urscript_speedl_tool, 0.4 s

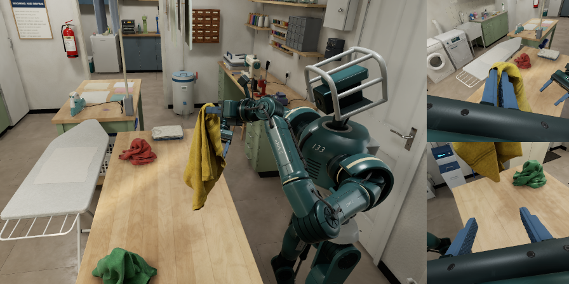R 23 622 1109, -23 50 -84, -97 -15 18, 70. L 1 327 855, -74 26 62, 67 33 66, 5. Base. Camera 1790, 1 46 89, 100 -2 0

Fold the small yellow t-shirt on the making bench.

speedl(in_tool([0.018, 0.021, 0.035, -0.17, 0.18, 0.11]), a=5) # right
rq_move(93) # right
speedl(in_tool([0.001, -0.023, 0.029, 0.20, -0.07, -0.05]), a=5) # left
rq_move(255) # left
set_base([0.000, 0.000, 0.000])
